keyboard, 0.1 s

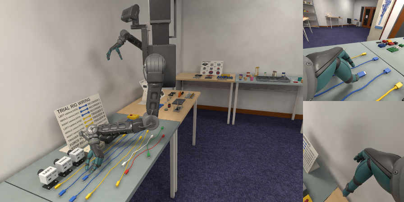R -328 129 1665, 0 100 0, -100 0 3, 96, tips 15 -12 123, 21 106 124, 4 106 125, -13 107 122. L -357 641 837, -34 77 -54, -83 3 56, 17, tips 15 -24 124, 15 -69 125, 6 -44 74, -10 -40 66. Base. Camera 681, -1 30 95, 100 4 0

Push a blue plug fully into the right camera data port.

L> a5 f5 s4 x1
